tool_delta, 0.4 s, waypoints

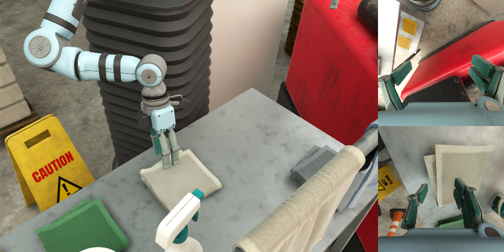R -72 659 569, 7 97 -23, 54 -23 -81, 60. L 450 450 1013, 0 100 0, 42 0 91, 120. Camera 714, -1 70 71, 100 1 0

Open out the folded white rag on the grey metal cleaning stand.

R502496519499501499485 L500500500
